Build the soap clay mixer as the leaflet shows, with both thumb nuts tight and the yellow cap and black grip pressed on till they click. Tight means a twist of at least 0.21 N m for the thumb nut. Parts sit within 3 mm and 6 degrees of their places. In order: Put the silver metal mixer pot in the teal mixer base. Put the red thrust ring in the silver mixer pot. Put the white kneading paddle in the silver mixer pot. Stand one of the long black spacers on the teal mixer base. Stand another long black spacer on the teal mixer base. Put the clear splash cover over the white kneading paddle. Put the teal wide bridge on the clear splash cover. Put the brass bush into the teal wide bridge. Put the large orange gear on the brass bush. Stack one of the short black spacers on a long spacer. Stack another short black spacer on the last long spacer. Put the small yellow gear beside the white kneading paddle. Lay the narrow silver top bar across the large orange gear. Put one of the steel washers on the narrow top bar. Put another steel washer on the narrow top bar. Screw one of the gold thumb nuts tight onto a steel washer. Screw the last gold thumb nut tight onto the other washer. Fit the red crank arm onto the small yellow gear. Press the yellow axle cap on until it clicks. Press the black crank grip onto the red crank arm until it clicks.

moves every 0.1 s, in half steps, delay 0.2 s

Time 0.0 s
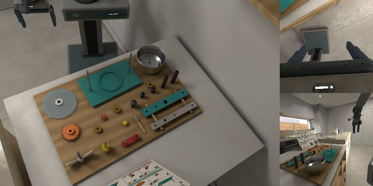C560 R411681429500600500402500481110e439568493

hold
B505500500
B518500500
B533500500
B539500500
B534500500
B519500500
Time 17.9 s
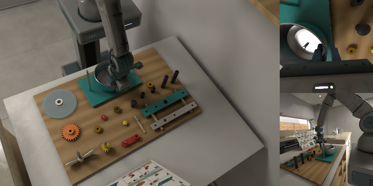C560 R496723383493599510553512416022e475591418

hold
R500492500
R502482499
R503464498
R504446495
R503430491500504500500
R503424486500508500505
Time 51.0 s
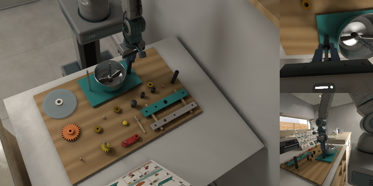C560 R508711412500600500417501444019e486575448

hold
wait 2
R500492500
R500482500
R500466500
R501450502
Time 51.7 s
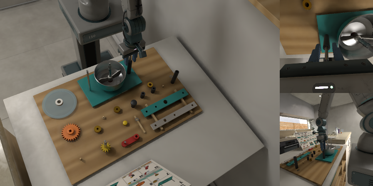C560 R509710412500600500418501443032e486575448

R501430502
R503416501
R511412498
R527420497
R556452494
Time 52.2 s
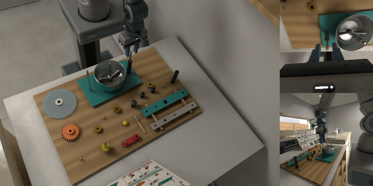C560 R509693412501600500418501443032e477570460

R583490490
R596514486
R599518486
R598516487499500498500
R598516484499502498505
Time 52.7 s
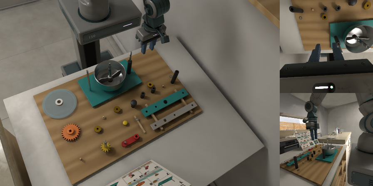C560 R528686409500600500418500443032e481570460

R598520484
R596524486499500498496
R589538488
R577554489
R554572490
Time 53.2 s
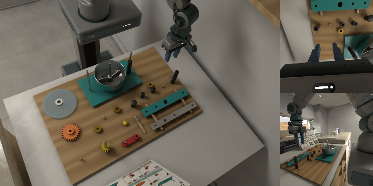C560 R554691406500600500417500444033e498579450

R530580494
R512572499
R503556501500500500503
R499538498
R499524498499500498496
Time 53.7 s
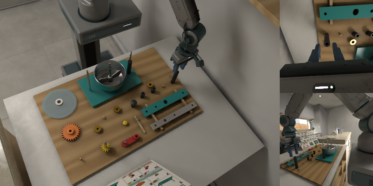C560 R565710405500600500417500444033e512590443

hold
R498504501
hold
hold
hold
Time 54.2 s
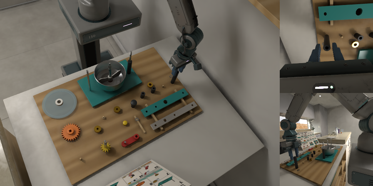C560 R565714404501600500417500444032e515593441

hold
hold
R500500500500500500468
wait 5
R500490500
R500480500
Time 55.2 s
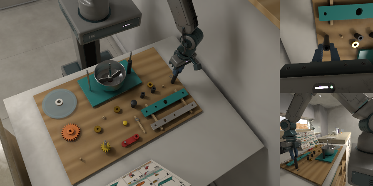C560 R565714404501600500417500444019e515593441

R500462500
R499444498
R499422498
R498408501
R500402500
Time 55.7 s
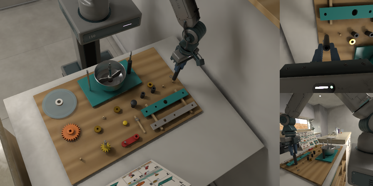C560 R564705404501600499417500444019e511590443

R500400500501500502500
R492398498
R482400498
R463408491
R443420488
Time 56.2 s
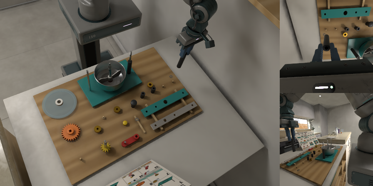C560 R563678404501600500417500444019e501580450

R423444482
R407466481
R402484480
R401494478
R401500478
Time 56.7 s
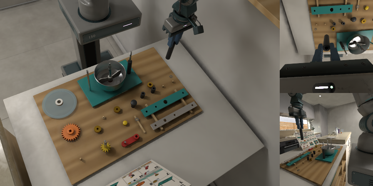C560 R544662400501600500417500444019e487573457

R401498478
R399498479
R396498478
R398498477
R398498477
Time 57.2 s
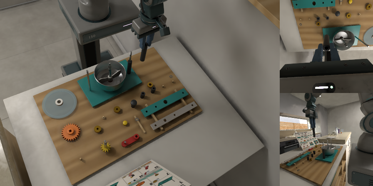C560 R517661394501600500417501444019e475569463

R398500477
R398502477
R399500476
R399500479
R402500480
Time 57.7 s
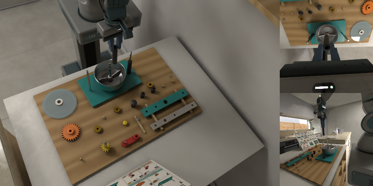C560 R489661388501600500417501444019e468567466

R411504478
R433516483
R454530490
R478530496
R493522497
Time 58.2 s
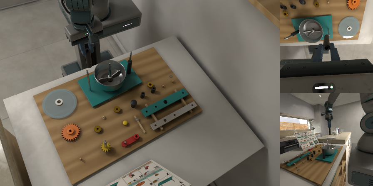C560 R467664383501600500417501444019e465568463

hold
R500502500
hold
hold
hold
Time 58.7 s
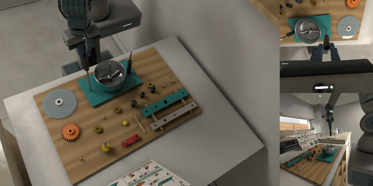C560 R465668383500600500417500444019e465568461

R500502500
R500504500
R500506500
R501508502
R501510502
R500510500
R500510500
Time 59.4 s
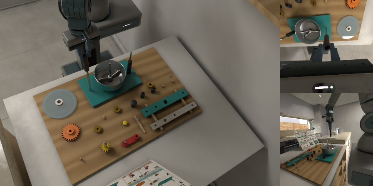C560 R465669383500600500417500444019e465568460

R500510500
R500510500
R500510500
R500508500
R500506500
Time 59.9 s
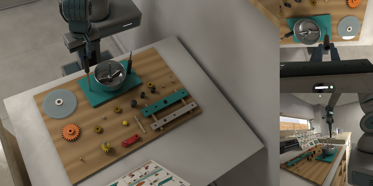C560 R465672383500600500417500444019e466569459

R500504500
hold
hold
hold
R500506500
R498512501
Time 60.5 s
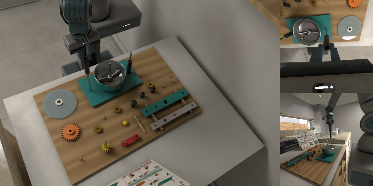C560 R465673383500600500417500444019e466569458

R498522501
R500530500
R502540499
R502546499
R500546500
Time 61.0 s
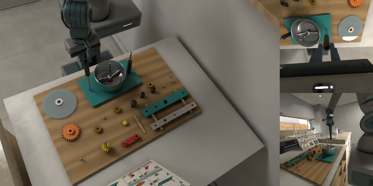C560 R465679383500600500417500444019e467569456

R500546500
R500548500
R500548500
R500546500
R500546500
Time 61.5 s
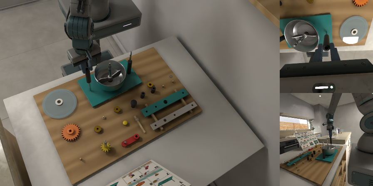C560 R465692383500600500417500444019e469572447

R500546500
R500546500
R500542500
R502536499
R500526500
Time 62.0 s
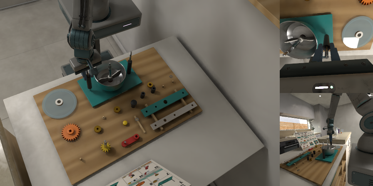C560 R465704383500600500417500444019e470577438

R500516500
hold
hold
hold
R500500500
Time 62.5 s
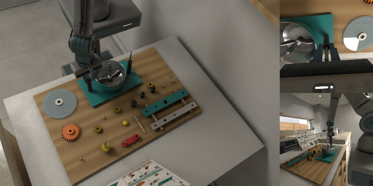C560 R465710383500600500417500444019e471579433

R500502500
R500506500
R501508502
R501506502
R502506499
hold
R500500500
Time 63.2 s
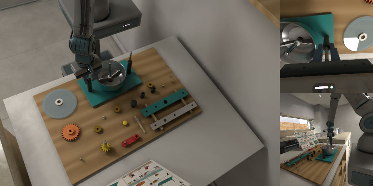C560 R465711383500600500417500444019e471580433

hold
hold
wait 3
R500500500500500500514
R501500502500500500513
hold
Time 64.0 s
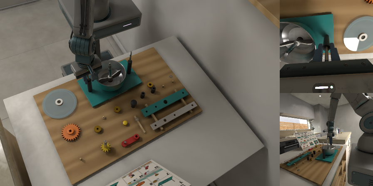C560 R465711383500600500417500444019e471580432

hold
hold
hold
R500490500
R500480500
R500462500
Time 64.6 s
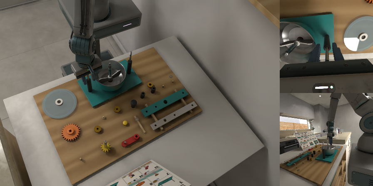C560 R465711383500600500417500444032e471580432

R500444500
R500422500
R497412499500500500505
R479420490
R457440476
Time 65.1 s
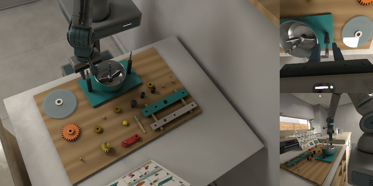C560 R465699383500600500417500444032e470575442

R433480461
R418516454502500499504
R413536453
R415544453
R426558458
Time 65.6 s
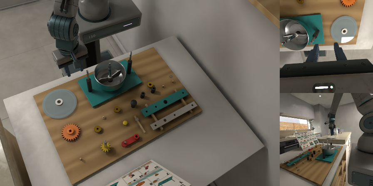C560 R452688376501600500417501444041e465574443

R440574465498500501503
R462590475
R479598487
R492600496
R497596499
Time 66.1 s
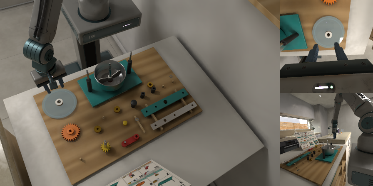C560 R434705365501600500417501444044e458585424

R500582500
R500564500
R500542500
R500526500
hold
